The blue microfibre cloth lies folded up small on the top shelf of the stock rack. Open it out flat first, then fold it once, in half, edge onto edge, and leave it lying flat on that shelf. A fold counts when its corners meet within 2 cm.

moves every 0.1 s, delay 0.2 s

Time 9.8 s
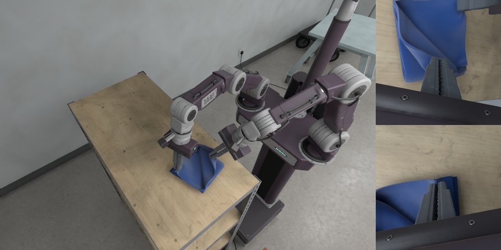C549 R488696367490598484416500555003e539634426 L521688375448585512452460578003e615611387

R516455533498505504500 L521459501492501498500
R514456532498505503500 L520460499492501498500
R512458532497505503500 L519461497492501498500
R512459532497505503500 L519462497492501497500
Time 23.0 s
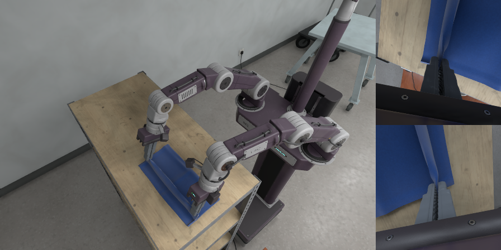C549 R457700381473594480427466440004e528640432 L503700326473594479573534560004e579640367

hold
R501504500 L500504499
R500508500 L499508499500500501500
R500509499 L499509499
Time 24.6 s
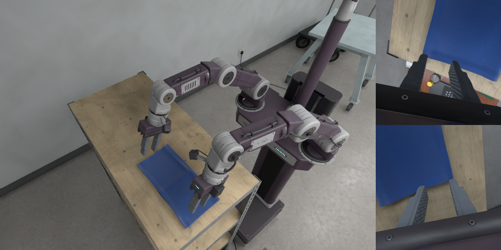C549 R461688384473594479427466441038e532634435 L507688328471593478572536559038e584633370

R532479530505500494500 L536479522505500493500
R531484529505500494500 L536485522506500492500
R527489525505500494503 L532490520506500493503
R516495516 L520495512504500495500
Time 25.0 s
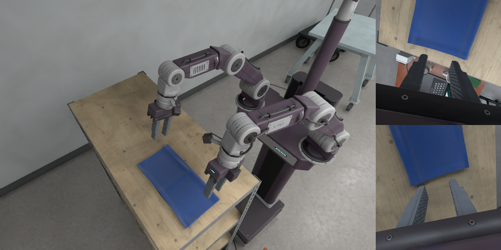C549 R473678395479597484425474439038e539624441 L521678337479596484575526561038e592624374

R507499506
hold
hold
L502499501
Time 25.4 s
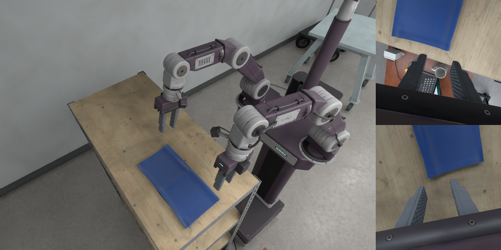C549 R477677399483598487424478438041e541622443 L526677340483598487576521562041e594623375

hold
hold
hold
L501500500
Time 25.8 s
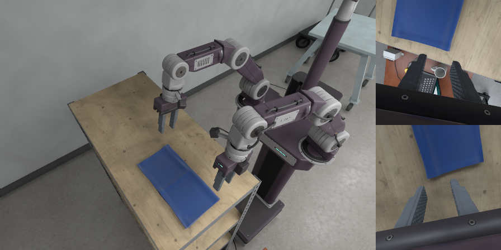C549 R477677399483598487424479438041e541622443 L526677340483598487576521562041e594622375

R500500500
hold
hold
L501499500
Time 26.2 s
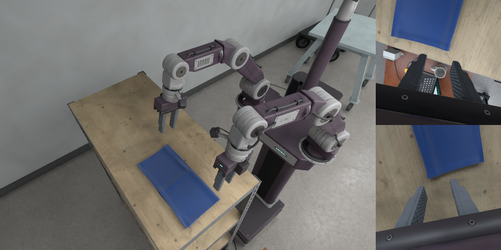C549 R477677399483598487424479438041e541622443 L525677340483598487576521562041e594623375

hold
hold
hold
hold
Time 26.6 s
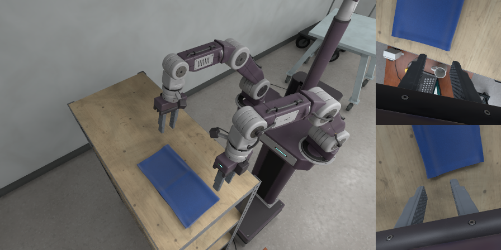C549 R477677399483598487424479438041e541622443 L525677340483598487576521562041e594623375

hold
hold
hold
hold
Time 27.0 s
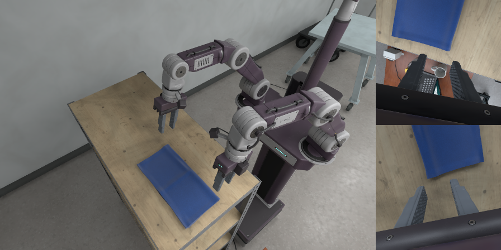C549 R477677399483598487424479438041e541622443 L525677340483598487576521562041e594623375

hold
hold
hold
hold
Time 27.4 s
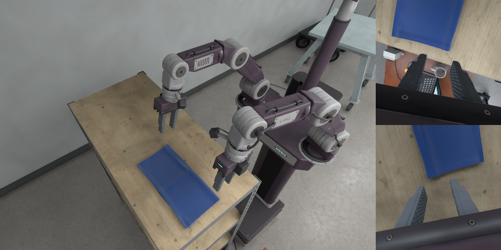C549 R477677399483598487424479438041e541622443 L525677340483598487576521562041e594623375

done
